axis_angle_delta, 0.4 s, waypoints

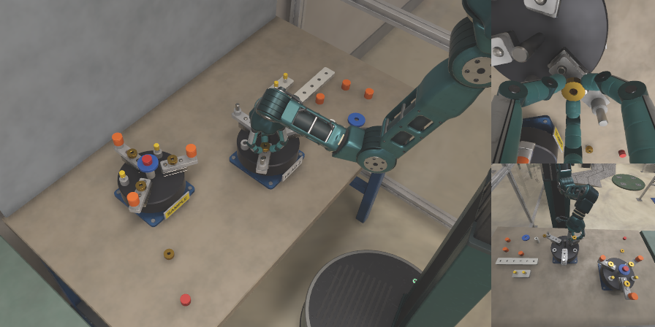R 480 20 143, 0 0 -100, -58 82 0, 22, tips 0 -18 153, 17 10 152, -18 10 152. Camera 120 824 1221, 28 -53 -80, -88 -48 1

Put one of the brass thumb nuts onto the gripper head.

position: 0.0 0.0 -0.3; gripper: 0.7; thumb: -0.1 1.1 -0.5; index: -0.9 -0.5 -0.4; middle: 1.1 -1.0 -0.7
